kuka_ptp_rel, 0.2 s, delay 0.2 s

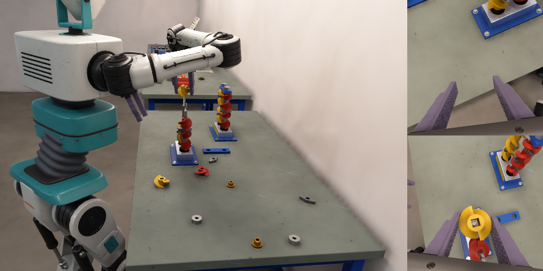R joints 105 36 -91 111 -95 77 52, 498 -76 278, 38 18 -91, 42 -91 0, 54. L joints 90 56 -104 113 -95 52 -1, 466 153 119, 22 -37 -90, -86 -51 0, 67. Torso joints 364. Base. Camera -541 -990 629, 74 57 -37, 62 -78 5

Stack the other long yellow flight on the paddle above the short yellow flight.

R: PTP_REL {A1 -0.75, A2 0.11, A3 -0.44, A4 0.40, A5 -0.99, A6 -0.57, A7 0.39}
R: GRIP(43.0)
